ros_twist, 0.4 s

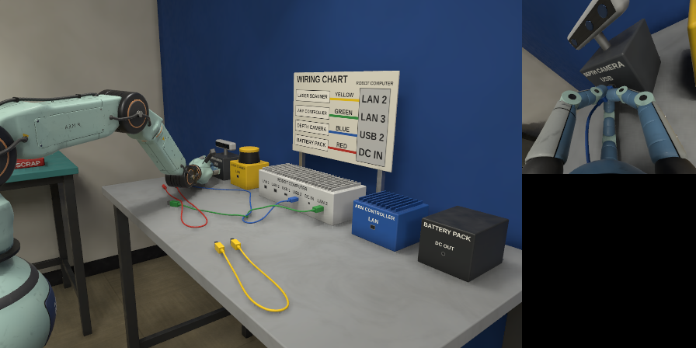R 697 515 47, 78 62 -11, 16 -37 -91, 3, tips 0 -11 147, 3 2 141, -12 7 147. Base. Camera 21 -776 381, 56 79 -24, 82 -58 0

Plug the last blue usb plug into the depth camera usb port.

twist: {linear: {x: 0.009, y: -0.002, z: -0.004}, angular: {x: 0.00, y: 0.00, z: 0.00}}
gripper: {position: 0.000}
thumb: {thumb_x: 0.000, thumb_y: 0.000, thumb_z: 0.002}
index: {index_x: 0.000, index_y: 0.000, index_z: 0.002}
middle: {middle_x: 0.000, middle_y: 0.000, middle_z: 0.000}
cmd_vel: {linear: {x: 0.000, y: 0.000}, angular: {z: 0.000}}
